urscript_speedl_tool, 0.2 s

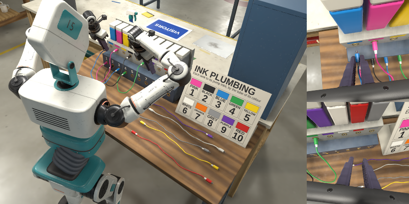R 16 841 1146, 30 93 22, 58 0 -82, 26. L -275 911 1460, 23 93 29, 79 0 -61, 13. Base. Camera 1071, 2 69 73, 100 -3 0

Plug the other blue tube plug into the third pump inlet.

speedl(in_tool([0.001, 0.012, 0.001, 0.01, 0.01, 0.01]), a=5) # right
rq_move(204) # right
speedl(in_tool([0.033, 0.008, 0.018, 0.00, 0.00, 0.00]), a=5) # left
rq_move(254) # left
set_base([0.000, 0.000, 0.00])
